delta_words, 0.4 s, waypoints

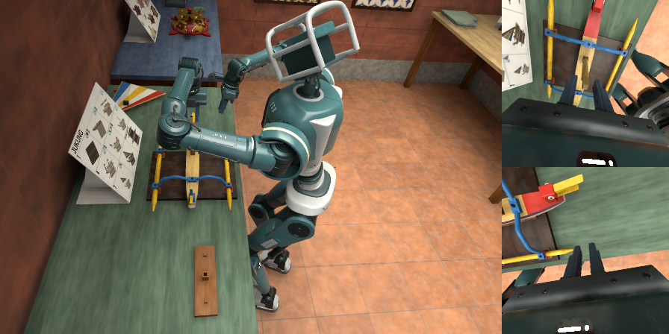R -46 907 1265, -27 96 -7, -13 3 99, 15. L -147 800 1047, 0 100 0, 99 0 11, 30. Base. Camera 1062, 7 70 71, 100 -9 0

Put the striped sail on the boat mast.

R left 13 up 8 away 18 tipnear 9 cw 14 open 4 L left 1 up 33 near 5 tipaway 0
